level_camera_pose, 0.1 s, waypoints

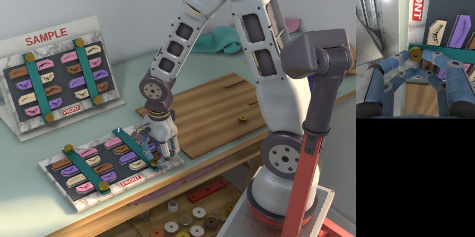R 1 1005 1199, 5 100 5, -71 0 70, 19, tips 18 -17 146, 18 18 146, -18 6 143, -18 -7 142. Base. Camera 1051, 3 59 81, 100 -5 0
R500751550505600505429500570019t500500500i500500500m500500500r500500500 B500500500

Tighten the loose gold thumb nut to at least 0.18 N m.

R501751548507600502474500596004t500510496i500484494m500497499r500503499
